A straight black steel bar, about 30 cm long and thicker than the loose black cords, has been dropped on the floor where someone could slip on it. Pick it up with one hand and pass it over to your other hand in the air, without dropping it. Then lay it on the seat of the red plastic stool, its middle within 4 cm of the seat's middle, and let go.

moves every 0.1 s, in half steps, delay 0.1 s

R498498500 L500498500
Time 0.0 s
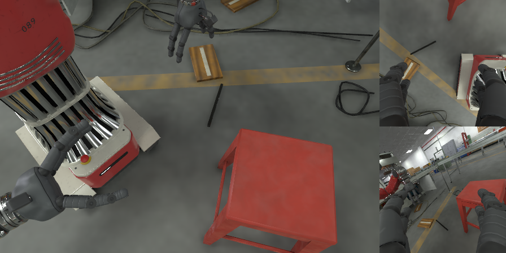C561 R455607291582507557550540423126t518426647i518574647m482574647r482426647e334639265 L496636402500600500430500428126t518574647i518426647m482426647r482574647e475601477

R500502500 L500502500e499514496
R500518500e499518496 L500518502500500502500e498542488
R500536500502500502500e499536494 L500540502503500504500e500554488
R500550500e497546494 L498562502507500507500e503550492
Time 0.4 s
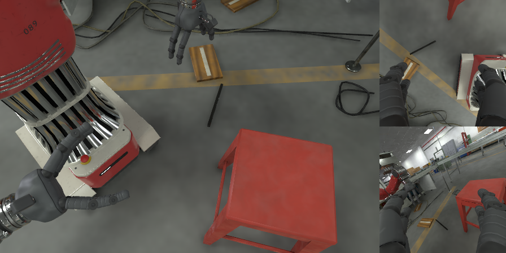C561 R455612291582507557549542424126t518426647i518574647m482574647r482426647e333643265 L497641402498600501430499428126t518574647i518426647m482426647r482574647e475608475

R500550500e497546494 L496568503509500507500e505540495
R498546502e497544494 L496564503507500507500e505538495
R498540502e499544492 L496556503505500507500e503538495
R498532502e501542490 L499550504505500505500e505536495
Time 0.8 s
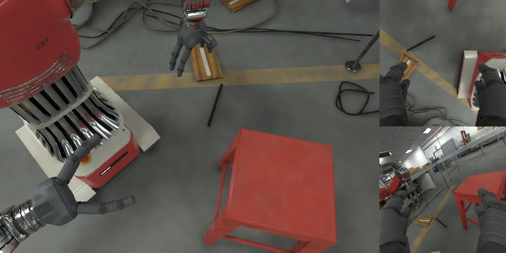C561 R455623291582507557549542424126t518426647i518574647m482574647r482426647e333653263 L496655402492599506430499428126t518574647i518426647m482426647r482574647e476616474

R498528500e502540488 L497546505505500505500e505538495
R500522500498500498500e506538483 L496538503505500503500e505538495
R498504502e504520485 Le503522495
R498494502e501504494
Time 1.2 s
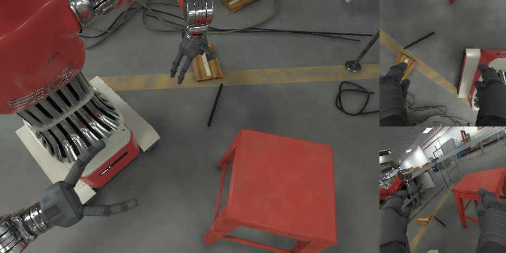C561 R455627291582507557550541423126t518426647i518574647m482574647r482426647e334660260 L495663403490599509430500428126t518574647i518426647m482426647r482574647e477623473

Re498496500
hold
hold
L518518512498508498500t500498500i500502500m500502500r500498500e485498510
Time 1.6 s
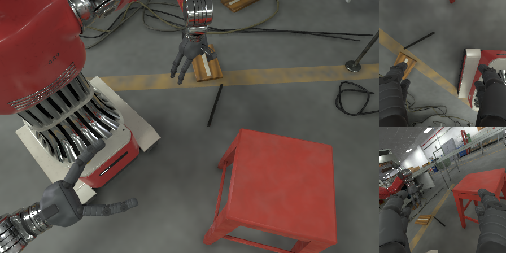C561 R455627291582507557550541423126t518426647i518574647m482574647r482426647e333659260 L495663403490599509430500428126t518574647i518426647m482426647r482574647e477623473

L537538521493516495500t500495500i500505500m500505500r500495500e468502517
L553562531491522491500t500492500i500508500m500508500r500492500
L558576538490524487500t500490500i500510500m500510500r500490500
L553586543492526485500t500490500i500510500m500510500r500490500
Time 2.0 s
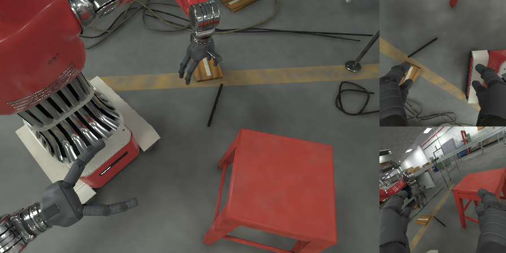C561 R455627291582507557550541423126t518426647i518574647m482574647r482426647e334660260 L506675409496600505421500439114t518565647i518435647m482435647r482565647e468625477

L541592545492528485500t500492500i500510500m500510500r500490500
L514594544492532483500t500494500i500511500m500511500r500489500
L486590542489534481500t500495500i500511500m500511500r500489500
L469584539491534479500t500494500i500511500m500511500r500489500
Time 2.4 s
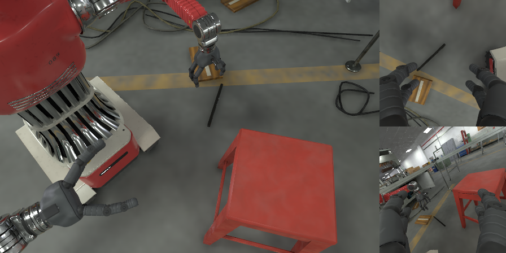C561 R455627291582507557550541423126t518426647i518574647m482574647r482426647e334660260 L510695417507600498410506458091t518555647i518448647m482448647r482552647e453627481

L466582533493534479500t500493500i500511500m500511500r500489500
L470580529493534479500t500492500i500511500m500511500r500489500
L473580526495534478500t500492500i500512500m500512500r500488500e430502504
L481582523497534478500t500492500i500505500m500505500r500495500e449508497
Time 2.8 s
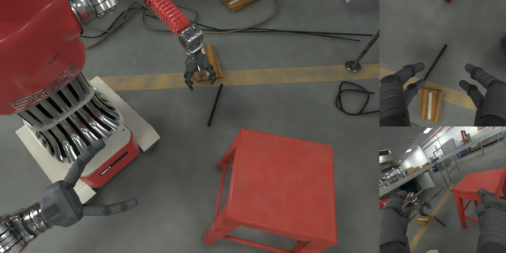C561 R455627291582507557550541423126t518426647i518574647m482574647r482426647e334660260 L504712424521597490404519481068t518546647i518461647m482461647r482539647e436627483

L487590522497534478500t500492500i500505500m500505500r500495500e463514493
L493596523497532478500t500491500i500503500m500503500r500497500
L497600521499532478500t500495500
L504600514501532476500t500495500
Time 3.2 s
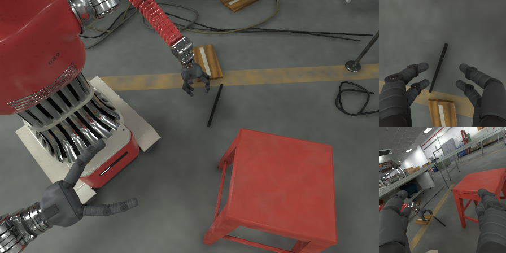C561 R455627291582507557550541423126t518426647i518574647m482574647r482426647e333660260 L503733428532593483406534504054t518536647i518466647m482466647r482534647e432631481

L507596509501530476500t500497499i500506499m500506499r500494499
L510580503501526480500t500498500i500501500m500501500r500499500
L512562498502520484500t500499500
L508534497501512490500
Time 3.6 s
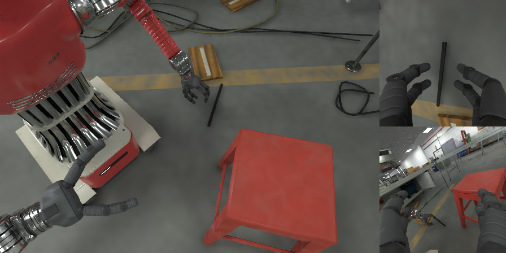C561 R455627291582507557550541423126t518426647i518574647m482574647r482426647e333660260 L505752428543587476415548523049t518533647i518468647m482468647r482532647e433641476

hold
L500498500
hold
L504498499t500498500i500502500m500502500r500498500
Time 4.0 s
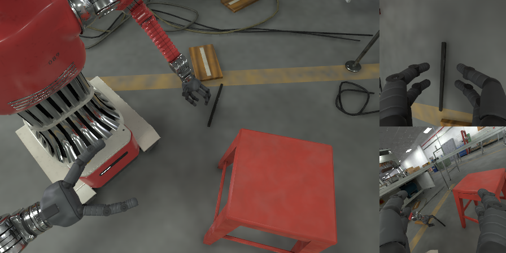C561 R455627291582507557550541423126t518426647i518574647m482574647r482426647e334660260 L505753428543587476416548523049t518533647i518468647m482468647r482532647e434642475

L514510498505498509500t500495500i500506500m500505500r500494500
L528524496511498521500t500495500m500505500
L542534496516500528500t500495500i500506500m500506500r500494500
L546540498519500532500t500495500i500505500m500506500r500495500e619510469
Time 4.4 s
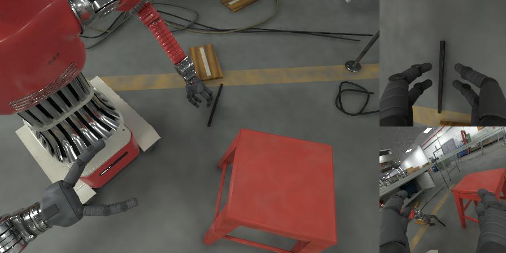C561 R455627291582507557550541423126t518426647i518574647m482574647r482426647e333660260 L510758427532593482410536526038t518528647i518473647m482473647r482527647e447643473

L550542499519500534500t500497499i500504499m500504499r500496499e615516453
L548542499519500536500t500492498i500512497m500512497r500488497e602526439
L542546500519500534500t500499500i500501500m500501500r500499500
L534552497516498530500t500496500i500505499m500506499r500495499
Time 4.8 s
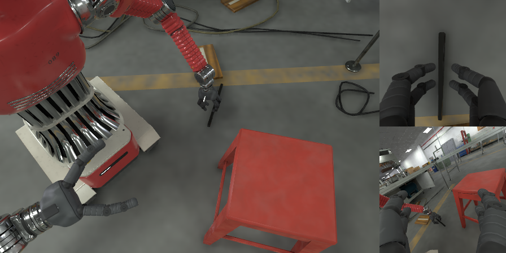C561 R455627291582507557549541423126t518426647i518574647m482574647r482426647e333659260 L519769428509600495405510529023t518521646i518482645m482481645r482518645e468649461

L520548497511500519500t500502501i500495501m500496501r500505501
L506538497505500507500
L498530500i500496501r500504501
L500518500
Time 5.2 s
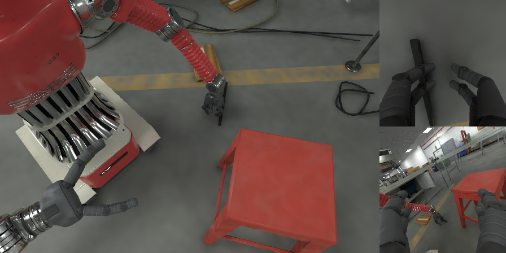C561 R455627291582507557549541423126t518426647i518574647m482574647r482426647e333659260 L522778427500600500404500529029t518523646i518478646m482478646r482522646e473656449

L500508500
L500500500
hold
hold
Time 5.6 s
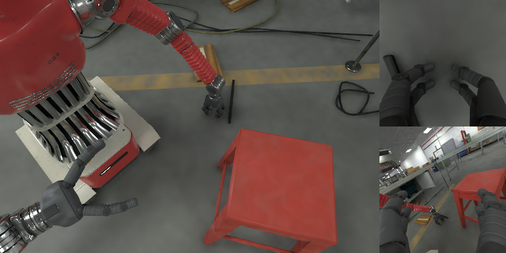C561 R455627291582507557550541423126t518426647i518574647m482574647r482426647e333659260 L522779427500600500404500529029t518523646i518477646m482478646r482523647e473657448

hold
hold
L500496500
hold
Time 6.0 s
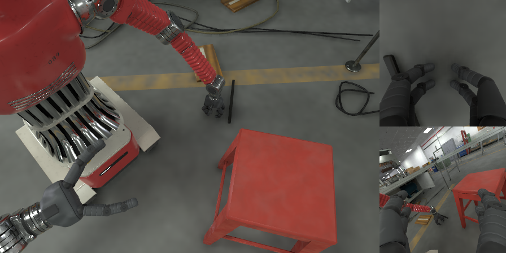C561 R455627291582507557550541423126t518426647i518574647m482574647r482426647e333659260 L522779427500600500404500529029t518523646i518477646m482478646r482523647e473657448

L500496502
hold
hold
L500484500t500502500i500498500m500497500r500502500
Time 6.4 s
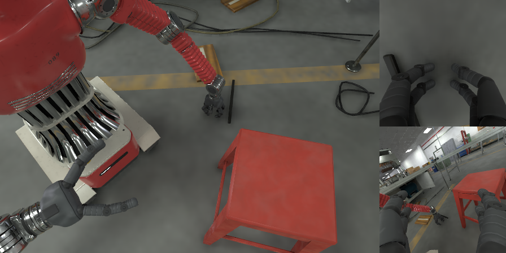C561 R455627291582507557550541423126t518426647i518574647m482574647r482426647e333659260 L522779427500600500404500529030t518523646i518477647m482478646r482523647e473657448

L500472500t500506500i500494500m500494500r500506500
L504466501500498500500t500509500i500491500m500491500r500509500
L508470503498496500500t500510500i500489500m500489500r500511500
L517474508498494500500t500510500i500489500m500489500r500511500
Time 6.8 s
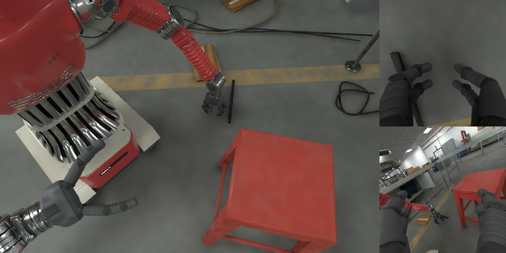C561 R455627291582507557550541423126t518426647i518574647m482574647r482426647e333659260 L523773428500600500404500527047t518532647i518469647m482469646r482531647e473653453

L524482511500494500500t500511500i500489500m500488500r500511500
L530486514500492500500t500511500i500489500m500488500r500511500
L530490514500492500500t500511500i500488500m500488500r500512500
L530496514500492500500t500511500i500488500m500489500r500512500
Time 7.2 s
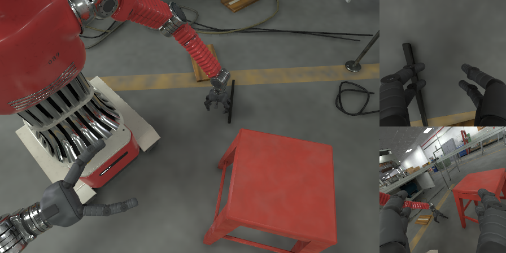C561 R455627291582507557550541423126t518426647i518574647m482574647r482426647e333659260 L528771431500600500402500522074t518546647i518455647m482455646r482545647e476652452

L530498512500494500500t500511500i500488500m500489500r500512500
L528502512500494500500t500511500i500489500m500489500r500511500
L528504512500494500500t500510500i500489500m500489500r500511500
L520514509500494500500
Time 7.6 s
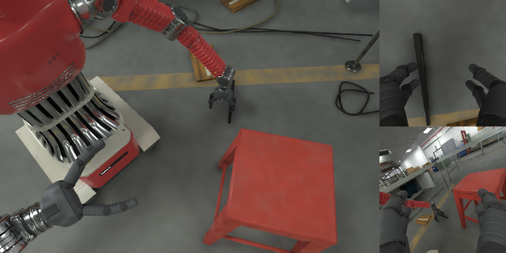C561 R455627291582507557550541423126t518426647i518574647m482574647r482426647e333659260 L534772433500600500402500517103t518560647i518441647m482441647r482559647e479653448

L513520506500496500500e522508467
L506520501e531496473
L507510505e534484485
Le521488493
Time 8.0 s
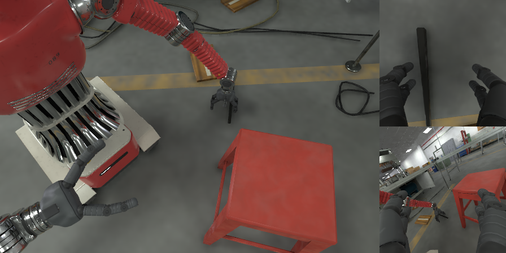C561 R455627291582507557550541423126t518426647i518574647m482574647r482426647e334660260 L536776434499600500401500516109t518563647i518437647m482438647r482563647e484653442

hold
L500496500
hold
Lt500498500m500501500
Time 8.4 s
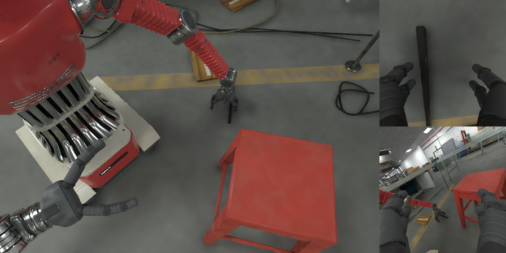C561 R455627291582507557550541423126t518426647i518574647m482574647r482426647e334660260 L536776434500600500401500516109t518563647i518437647m482438647r482563647e485653442

L505494491500500498500t500495500i500503500m500504500r500497500
L509492480499500496500t500492500i500507500m500508500r500493500
L511490474499500496500t500490500i500510500m500510500r500490500
L510490472499498496500t500492500i500511500m500511500r500489500
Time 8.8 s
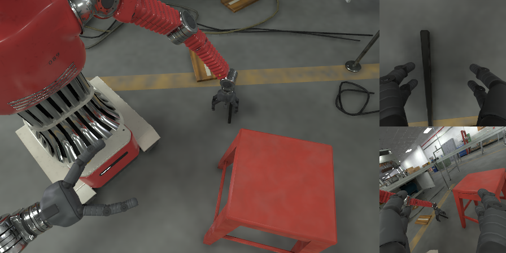C561 R455627291582507557550541423126t518426647i518574647m482574647r482426647e334660260 L538775431501600500401502516095t518554647i518444647m482445647r482556647e486652442

L512490472499498496500t500494500i500511500m500511500r500489500
L512492470499500496500t500496500i500511500m500511500r500489500
L510494472499500496500t500495500i500511500m500511500r500489500
L510494470499500496500t500494500i500511500m500512500r500489500
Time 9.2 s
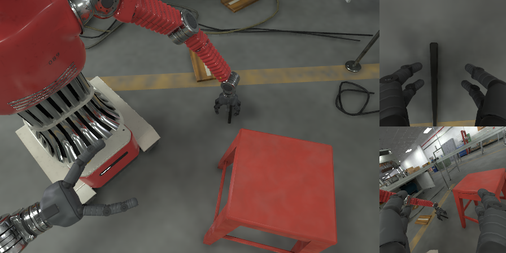C561 R455627291582507557550541423126t518426647i518574647m482574647r482426647e334660260 L540774425504600499401504515074t518547647i518457647m482458647r482543647e487652441

L512496470t500492500i500511500m500512500r500489500
L512500472t500492500i500512500m500512500r500488500
L513504476t500491500i500512500m500512500r500488500
L511508476t500491500i500506500m500505500r500494500
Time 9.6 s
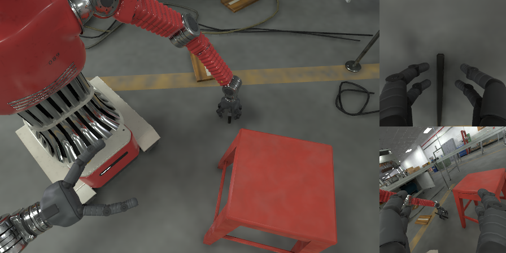C561 R455627291582507557550541423126t518426647i518574647m482574647r482426647e334660260 L543774419505600499401505515051t518537647i518471647m482472647r482529647e488653437

L508516483t500490500i500505500m500505500r500495500
L503520493t500490500i500504500r500496500
L500518498t500496499i500508498m500507498r500492498
L498510500t500499500i500502500m500501500r500498500
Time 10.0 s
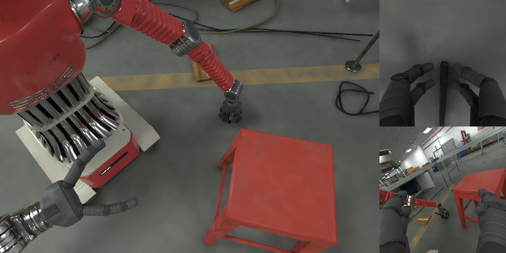C561 R455627291582507557549541423126t518426647i518574647m482574647r482426647e334660260 L544778417505600499401505515033t518526647i518477647m482478646r482523647e488657429

L500504500t500498500
Lt500496499i500505499m500504499r500495499
Lt500491498i500511497m500511497r500489497
Lt500492498m500510497r500490497
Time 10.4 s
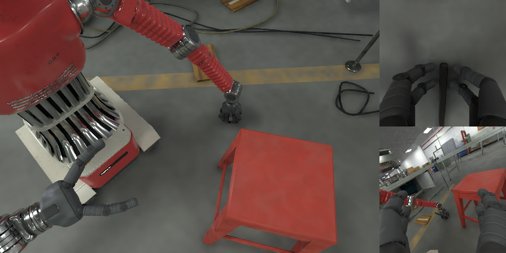C561 R455627291582507557550541423126t518426647i518574647m482574647r482426647e334660260 L544779417505600499401505515024t518523646i518483645m482483645r482517645e488657428

Lt500502501i500498501m500497501r500502501
L500496502500500500500t500502502i500496502m500495502
L500496502500500502500t500499502i500496502
L500498500501500504500t500497501m500498501
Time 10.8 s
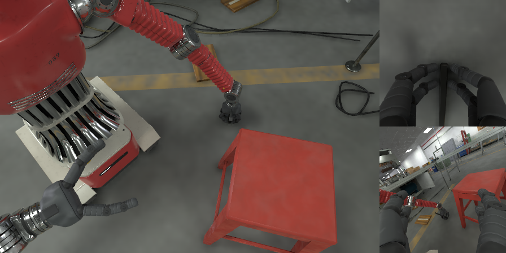C561 R455627291582507557550541423126t518426647i518574647m482574647r482426647e334660260 L544779417504600499401504515022t519521646i518482646m482482646r482519646e489658428

Lt500495500
Lt500494500
hold
Lt500493499
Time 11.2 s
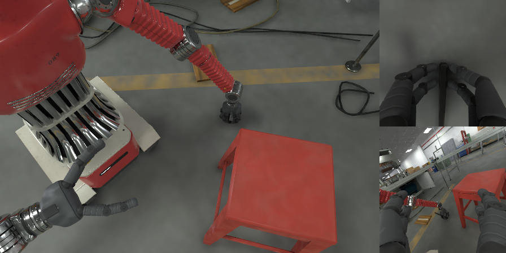C561 R455627291582507557550541423126t518426647i518574647m482574647r482426647e334660260 L544779417503600499401503515021t519519648i518482647m482481646r482519646e489658427

Lt500492499
L502500500
Lt500496498i500505498m500504499r500496499
Lt500489495i500515494m500514495r500486495
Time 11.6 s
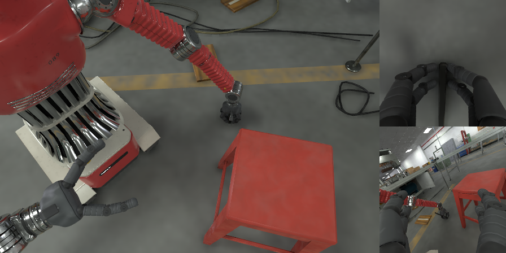C561 R455627291582507557550541423126t518426647i518574647m482574647r482426647e334660260 L544779417503600499401503515016t519515647i518483646m482481646r482518646e489658427

Lt500481491i500526488m500525489r500475489
Lt500477488i500531484m500529485r500472485
Li500529484r500474486
hold
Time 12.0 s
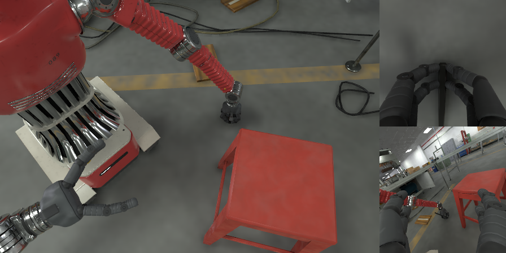C561 R455627291582507557550541423126t518426647i518574647m482574647r482426647e334660260 L544779417503600499401503515010t519512646i518487645m482487645r482513644e489658426

Lm500526486
hold
hold
L497496496
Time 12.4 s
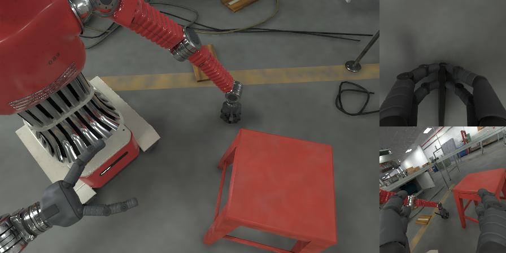C561 R455627291582507557550541423126t518426647i518574647m482574647r482426647e334660260 L544779417503600499401503515010t518512646i518487645m482487645r482513644e489658426

L495494491
L484490476
L476490461
L469492454
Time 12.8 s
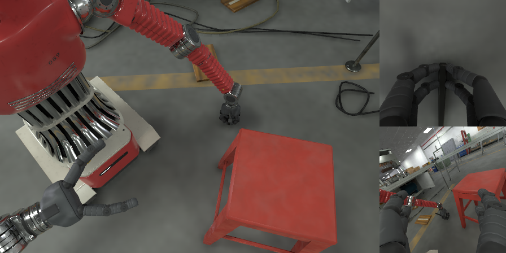C561 R455627291582507557550541423126t518426647i518574647m482574647r482426647e334660260 L541778412503600500401503515010t518512646i518487645m482487645r482512644e488657430

L467494452
L469494452
L469496452
L474498459
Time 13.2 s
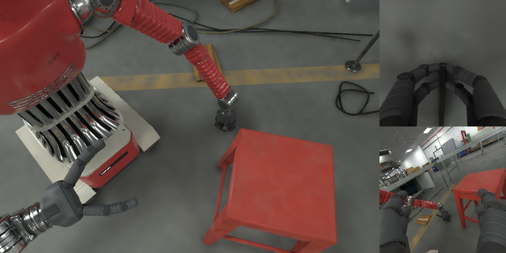C561 R455627291582507557550541423126t518426647i518574647m482574647r482426647e334660260 L534778402503600499401503515010t518512646i518487645m482487645r482512644e487657432

L482496472
L492496485
L497496494
hold
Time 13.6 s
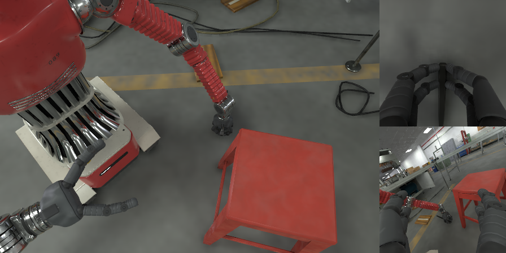C561 R455627291582507557550541423126t518426647i518574647m482574647r482426647e334660260 L532778398503600499401503515010t518512646i518487645m482487645r482512644e487657431

hold
L500500500t500485493i500520491m500518492r500483492
L500502500t500496499i500505499m500505499r500496499
Lt500501500i500499500m500499500r500501500
hold
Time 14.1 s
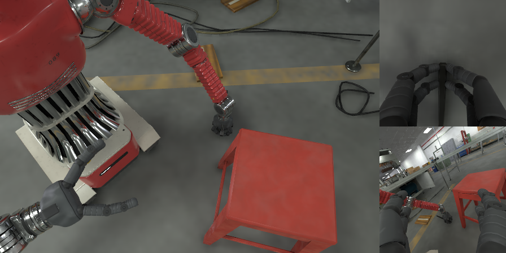C561 R455627291582507557550541423126t518426647i518574647m482574647r482426647e334660260 L532779398503600499401503515012t518513646i518486646m482486645r482513645e487658431

L501496508t500500499i500500499m500500499
L502494516t500500499i500500499m500500499r500500499
L505490536500500502500t500503500i500497500m500497500r500503500
L509490551t500508500i500493501m500493501r500508501
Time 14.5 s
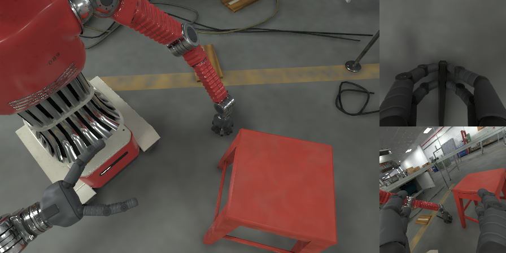C561 R455627291582507557550541423126t518426647i518574647m482574647r482426647e334660260 L532779400503600499401503515015t518515646i518484645m482484645r482515645e487657433

L510496559501498504500i500493501m500492501
L510502553i500496501m500495501
L508504539t500502501m500499501r500502501
L503504524500500502500m500500501
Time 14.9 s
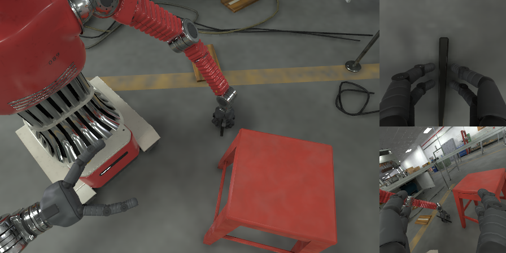C561 R455627291582507557550541423126t518426647i518574647m482574647r482426647e334660260 L534779412501600500401501514029t518523646i518478646m482477646r482522646e487656435

hold
L500498502
hold
hold
Lt500496500i500503500m500503500r500497500
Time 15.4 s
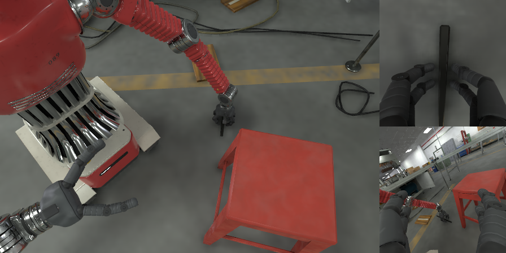C561 R455627291582507557550541423126t518426647i518574647m482574647r482426647e334660260 L535779413500600500401500514029t519523647i518478646m482477647r482522646e487656434

Lt500494500i500504500m500505500r500496500
L500498502i500504500r500496500
Lt500493499i500504500m500505500r500496500
Lt500493499i500504500m500505500r500496500
Lt500494499i500504500m500505500r500496500
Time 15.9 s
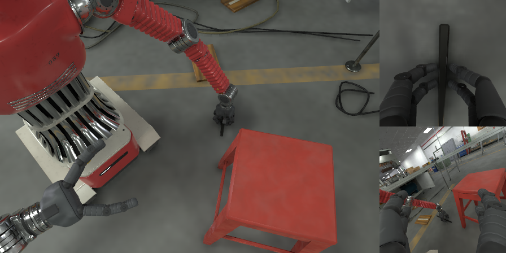C561 R455627291582507557550541423126t518426647i518574647m482574647r482426647e334660260 L535779414500600500401500514019t519517647i518482646m482483647r482518646e487656434

Li500504500m500505500r500496500
Lt500501500i500504500m500506500r500496500
L498498498t500499500i500501500m500502499r500499500
Lt500490496i500512495m500514494r500488495
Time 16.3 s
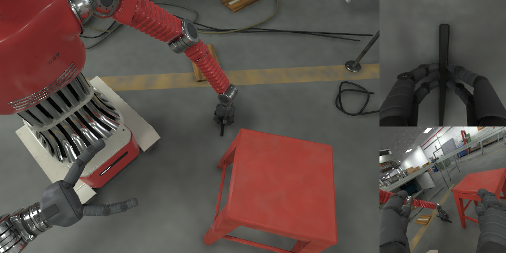C561 R455627291582507557550541423126t518426647i518574647m482574647r482426647e334660260 L535779414500600500401500514014t519516647i518486647m482485648r482515647e487656434

Lt500481492i500524488m500526487r500475488
Lt500476488i500533481m500534480r500468481
Lt500478488r500469482
Li500531482
Lr500470483
hold
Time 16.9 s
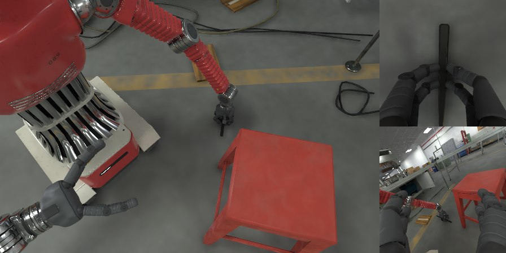C561 R455627291582507557550541423126t518426647i518574647m482574647r482426647e334660260 L535779414500600500401500514009t519513646i518487646m482487646r482513646e487656434

hold
L500494498
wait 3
L502492502
L503488504
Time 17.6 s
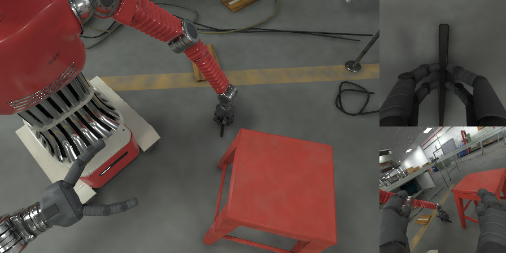C561 R455627291582507557550541423126t518426647i518574647m482574647r482426647e334660260 L535779413500600500401500514009t519513646i518487646m482487646r482513646e487656434

L503482504
L500476502
L500460498
L500448500e504468544
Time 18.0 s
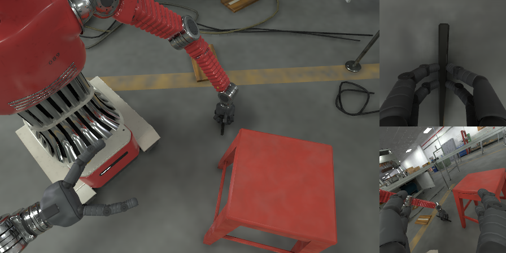C561 R455627291582507557550541423126t518426647i518574647m482574647r482426647e334660260 L535774413500600499401500514009t519512646i518487646m482487646r482513646e488652439

L500438500
L500438500
L502456500
hold
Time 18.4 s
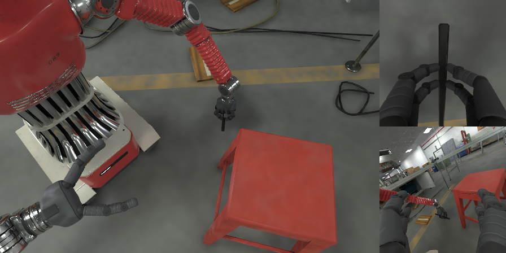C561 R455627291582507557550541423126t518426647i518574647m482574647r482426647e334660260 L535764414500600500401500514009t519513646i518487646m482487646r482513646e490644448

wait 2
L500494500
hold
Rt500503500i500497500m500497500r500503500 L493484493
Rt500507500i500493500m500493500r500507500 L481466478
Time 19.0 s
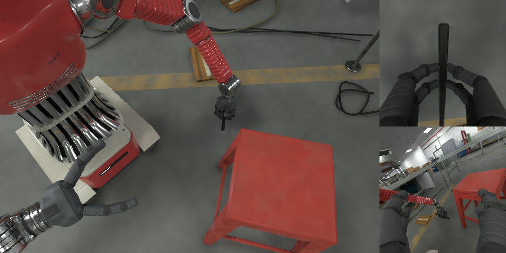C561 R455627291582507557550541423126t518426647i518574647m482574647r482426647e334660260 L535764413500600499401500514009t519512646i518487646m482487646r482513646e490644448

Rt500510500i500491500m500491500r500509500 L468444460
Rt500510500i500490500m500490500r500510500 L458430445
Rt500509500i500490500m500490500r500510500 L452422434
Rt500506500i500489500m500489500r500510500 L450422432
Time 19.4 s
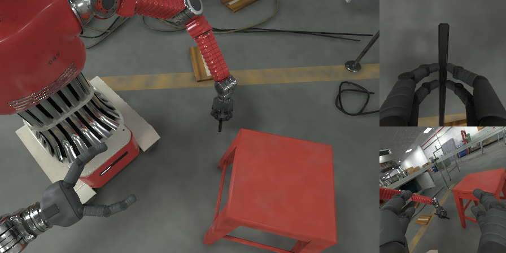C561 R455627291582507557550541423107t518438647i518562647m482562647r482438647e334660260 L528752404500600499401500514009t519512646i518487646m482487646r482513646e492636453

Rt500505500i500489500m500489500r500511500 L454422432498496500500
Rt500505500i500489500m500489500r500511500 L461428437488490502500
Rt500507500i500489500m500489500r500511500 L464436443480484503500
Rt500507500i500489500m500489500r500511500 L469444452474480504500
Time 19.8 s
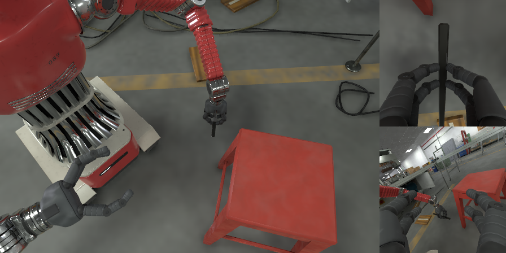C561 R455627291582507557550541423086t518446647i518548647m482548647r482451647e334660260 L518738390500600493400501509009t519512646i518487646m482487646r482513646e493630457

R501496496494502501500t500508500i500489500m500489500r500511500 L473450455473476506500
R509492489486504504500t500508500i500490500m500490500r500511500 L473450455471476506500
R512488484478506505500t500509500i500495500m500495500r500505500 L473450453471476508500
R514488484477506505500t500509500i500496500m500496500r500504500 L473448453473476508500
